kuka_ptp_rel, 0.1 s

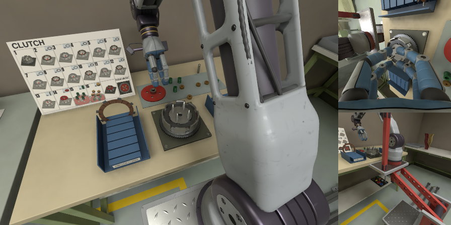R joints -5 32 94 3 94 4, 708 54 1041, -64 0 -77, 77 0 -64, 6, tips 19 -11 146, 18 11 147, -18 11 146, -18 -11 147. Torso joints 405. Base. Head -19 49. Camera 287 165 1373, 62 -21 -76, -32 -95 0

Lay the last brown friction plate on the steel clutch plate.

PTP_REL {A1 -2.44, A2 -1.35, A3 0.69, A4 0.93, A5 -2.65, A6 1.95}
GRIP(6.5)
